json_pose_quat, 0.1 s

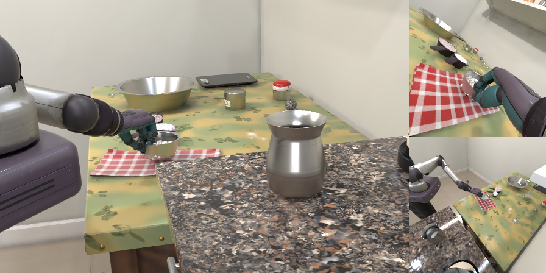R 552 157 61, 45 -1 -89, 89 -2 45, 0, tips 15 40 123, 23 53 125, 6 53 125, -10 42 56, -22 42 51. Camera -343 -652 483, 77 55 -32, 56 -82 -5
{"arm": {"position": [0.552, 0.157, 0.061], "rotation": [0.164, 0.695, 0.681, 0.161], "gripper": 0.000, "thumb": [0.015, 0.040, 0.123], "index": [0.023, 0.053, 0.125], "middle": [0.006, 0.053, 0.125], "ring": [-0.010, 0.042, 0.056], "little": [-0.022, 0.042, 0.051]}}

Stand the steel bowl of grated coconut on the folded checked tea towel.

{"arm": {"position": [0.552, 0.159, 0.048], "rotation": [0.165, 0.695, 0.681, 0.161], "thumb": [0.017, 0.063, 0.112], "index": [0.020, 0.040, 0.120], "middle": [0.006, 0.041, 0.118]}}
